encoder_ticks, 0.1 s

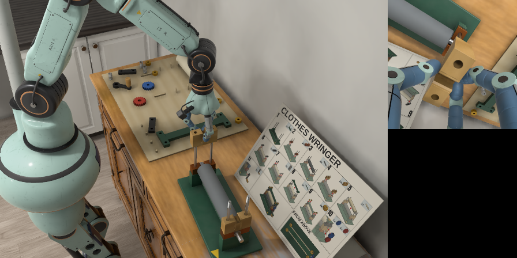R joints 32 18 108 -3 49 -114, 384 -263 224, -1 -8 -100, 11 99 -8, 17, tips 0 -24 146, 7 10 141, -7 10 141. Torso joints 322. Base. Camera -50 -1070 1061, 33 67 -67, 90 -44 1
2417,2248,3278,2016,2607,747,17,0,-24,146,7,10,141,-7,10,141,322,0,0,2048

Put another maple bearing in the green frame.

2417,2250,3286,2016,2591,747,2,0,-7,139,2,1,137,-3,1,138,322,0,0,2048
